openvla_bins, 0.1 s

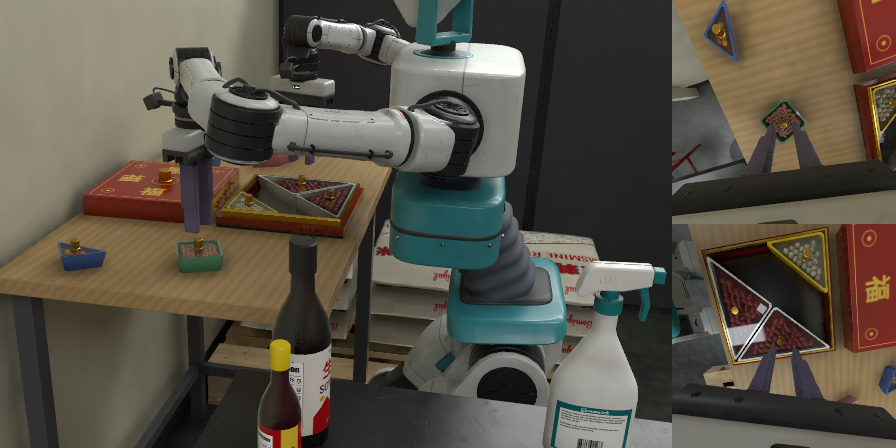R -73 -142 1690, -3 93 36, -88 -19 43, 28. L -232 -5 1352, -3 93 36, 34 -33 88, 31. Base. Camera 562, 3 -93 -36

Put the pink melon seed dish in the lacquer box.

124 122 139 128 133 130 56 128 128 128 128 128 128 62 128 128 128
